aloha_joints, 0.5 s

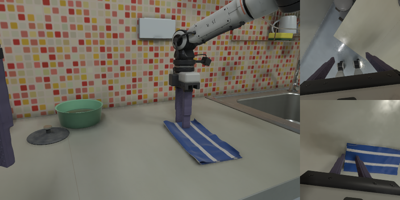R joints -39 111 3 63 -54 69 -63, 370 -658 14, -4 4 -100, -59 81 5, 44. L joints 101 -4 -86 65 -81 97 -110, 471 -74 149, 0 0 -100, 0 -100 0, 128. Torso joints 303. Camera 239 0 277, 34 -90 -28, -94 -35 1
[1.760, -0.071, -1.503, 1.140, -1.421, 1.698, -1.915, 1.00, -0.685, 1.936, 0.058, 1.096, -0.950, 1.211, -1.100, 0.34, 0.303]

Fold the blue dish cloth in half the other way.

[1.760, -0.073, -1.504, 1.136, -1.421, 1.698, -1.917, 1.00, -0.689, 1.935, 0.057, 1.099, -0.950, 1.204, -1.100, 0.31, 0.302]
